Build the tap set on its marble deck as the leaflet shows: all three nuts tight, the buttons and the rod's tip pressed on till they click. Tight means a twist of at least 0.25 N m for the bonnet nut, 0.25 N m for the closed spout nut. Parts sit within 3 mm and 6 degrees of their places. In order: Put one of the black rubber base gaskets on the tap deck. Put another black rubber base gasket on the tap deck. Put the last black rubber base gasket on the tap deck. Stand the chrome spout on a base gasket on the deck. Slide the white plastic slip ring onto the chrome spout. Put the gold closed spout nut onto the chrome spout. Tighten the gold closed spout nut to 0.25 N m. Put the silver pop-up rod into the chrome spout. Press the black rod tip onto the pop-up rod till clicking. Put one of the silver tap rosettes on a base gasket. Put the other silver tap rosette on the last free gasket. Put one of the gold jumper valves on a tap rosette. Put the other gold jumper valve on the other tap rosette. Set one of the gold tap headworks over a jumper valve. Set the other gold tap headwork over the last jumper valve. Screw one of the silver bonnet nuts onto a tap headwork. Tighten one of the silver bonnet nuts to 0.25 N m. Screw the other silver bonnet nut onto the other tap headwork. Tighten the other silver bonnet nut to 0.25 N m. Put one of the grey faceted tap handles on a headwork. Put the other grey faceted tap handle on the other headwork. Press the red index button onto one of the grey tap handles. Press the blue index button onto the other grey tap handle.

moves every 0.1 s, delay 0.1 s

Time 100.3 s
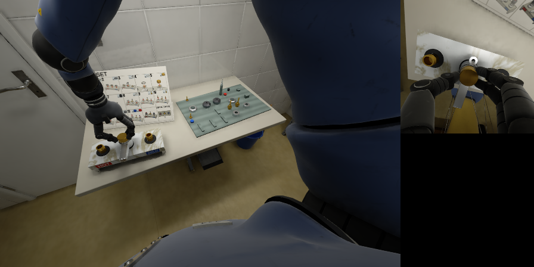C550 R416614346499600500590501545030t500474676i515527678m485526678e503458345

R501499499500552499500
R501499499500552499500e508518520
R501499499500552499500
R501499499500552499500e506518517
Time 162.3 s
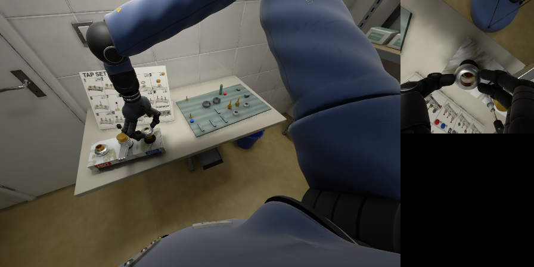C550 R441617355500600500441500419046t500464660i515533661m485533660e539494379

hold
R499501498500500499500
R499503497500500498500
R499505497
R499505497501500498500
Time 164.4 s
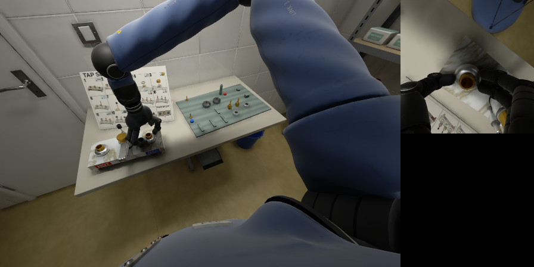C550 R441628355503600501441502419046t500464660i515533661m485533660e533500381

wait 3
Rt500504498i500496498m500497499
Rt500501500i500499500m500499500
Rt500499501i500501500m500501500
Rt500498503i500502500m500503500
Rt500498503i500503501m500503501
Ri500503502
R499498499
R499490499t500500501i500501501
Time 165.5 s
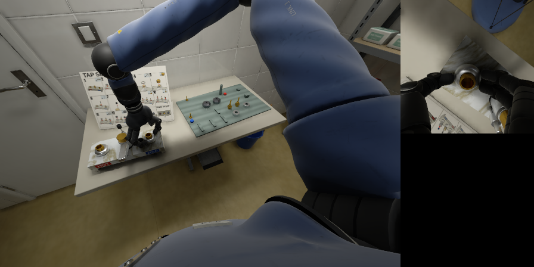C550 R441628355503600501441502419051t500462663i515536662m485535661e533500381

R499478499
R500461499t500500499i500501502m500502503
R500447498e512468487
R499440499i500500501m500501502e513463484
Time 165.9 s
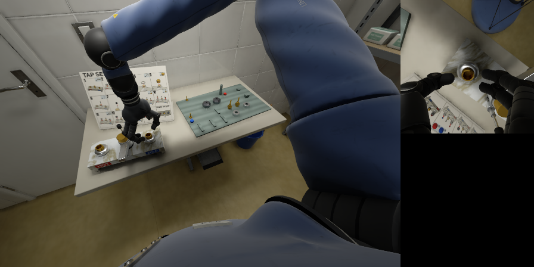C550 R441616355502600501441502419052t500462663i515537663m485537663e536495379

R499443499e511467484
R499463499
hold
hold
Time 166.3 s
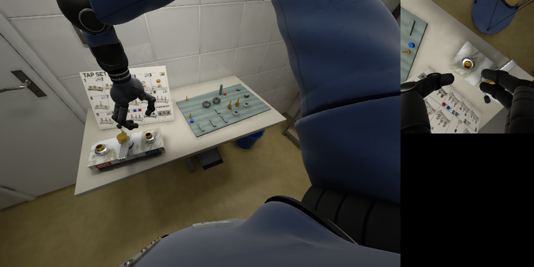C549 R441597355502600501441502419053t500462662i515537664m485537664e541481374

hold
R499499499
hold
Rt500497502i500502502m500502502
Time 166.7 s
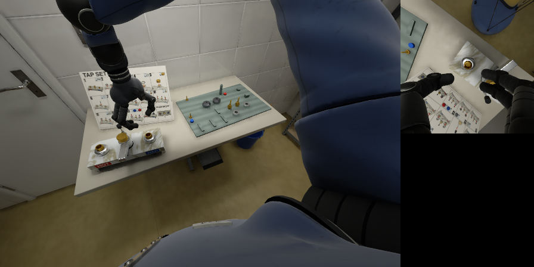C550 R441598355502600501441502419053t500462662i515537664m485537664e540481373

Rt500486510i500514510m500514510
Rt500468516i500533515m500533515
Rt500458513i500545512m500545512
Rt500463505i500539504m500539504
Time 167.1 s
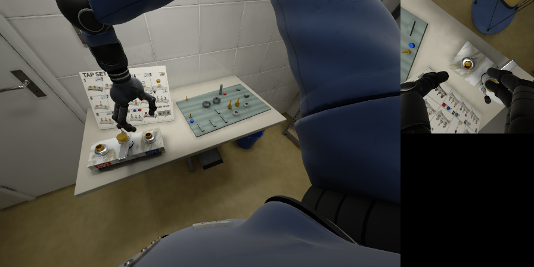C550 R441598355502600501441502419097t500440676i515560677m485560677e540481373

Rt500477499m500522499
hold
Rt500495499i500502500
Rt500497499
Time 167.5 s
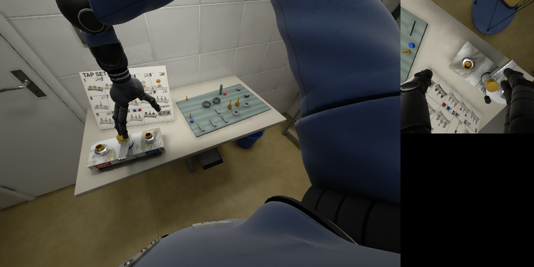C550 R441598355502600501441502419152t500410677i515590678m485590678e540481373

Rt500499500
R503501502t500509500i500491500m500491500e503497499
R509505510t500513500i500488500m500488500e508491496
R517510520499502500500i500489500m500489500e517493498
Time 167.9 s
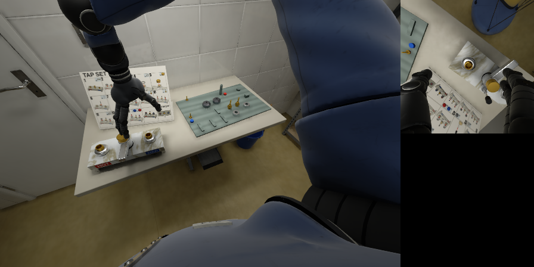C550 R442599356503600501441502419150t500413677i515586679m485585679e541481373

R525515529499505500500t500509499i500489499m500489499e527505505
R532520537499509501500t500507500i500489500m500489500e537518512
R538523543499513502500t500507500i500489500m500489500e544525514
R540523546498516502500t500506500i500488500m500488500e547526513
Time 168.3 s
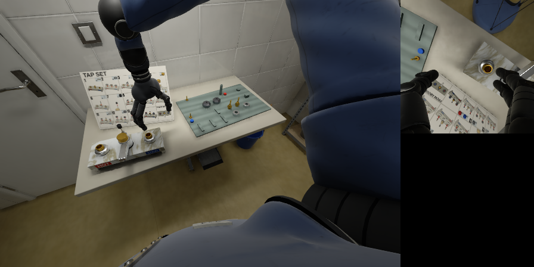C550 R453606369502600499434500425123t500425677i515571678m485571678e551481375

R540524546498517502500t500506500i500488500m500488500e547527511
R540525547499518502500t500507500i500489500m500488500e546528509
R540525546499517502500t500508500i500488500m500488500e543528507
R538523544500514502500t500509500i500488500m500488500e541532507
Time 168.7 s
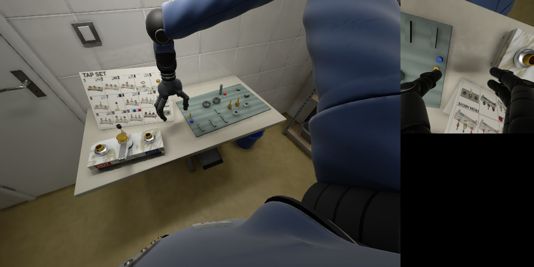C550 R470617389497600495417495444102t500433677i515558678m485557678e570492379

R534521540500510501500t500509500i500488500m500488500e535531506
R528518532500506500500t500509500i500488500m500488500e525524504
R520513523501503500500t500509500i500488500m500488500e515513501
R511507513t500509500i500488500m500488500
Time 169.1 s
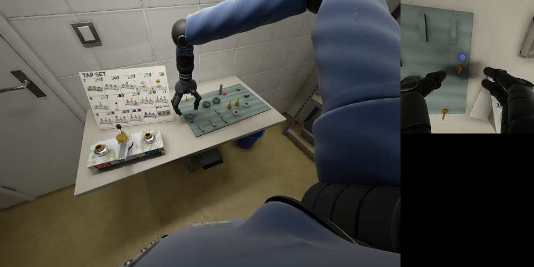C550 R483626404495600494411493455077t500444677i515543678m485543678e584504381

R504502504t500511500i500488500m500488500
Rt500512500i500488500m500488500
Rt500512500i500488500m500488500
Rt500512500i500489500m500495500
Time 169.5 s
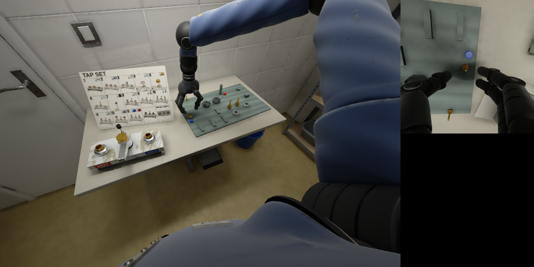C550 R485627407495600495411493455050t500456677i515529678m485529678e587504381

Rt500512500i500494500m500495500
Rt500513500i500496500m500496500
Rt500513500
Rt500502499i500497499m500497499
